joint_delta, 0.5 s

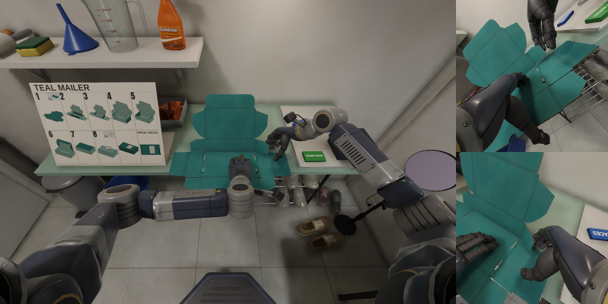R joints 48 64 -73 79 75 -68 22, 563 -170 46, -24 39 -89, 96 19 -18, 63, tips 15 8 124, 20 87 125, 4 85 125, -12 86 121, -27 88 109. L joints 9 50 -93 96 -3 -85 84, 477 -59 -11, 29 -2 -96, -95 7 -29, 96, tips 16 23 117, 21 -116 117, 4 -117 119, -13 -118 115, -28 -115 95. Torso joints 453. Base. Head 0 49. Camera 110 -1 562, 66 0 -75, 0 -100 0

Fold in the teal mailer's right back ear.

R523499441630392555465499t500499501i501497500m500500500r500499500 L499499505493517507494500t500499500i500500500m500512504r500500500l500500500 B500500500
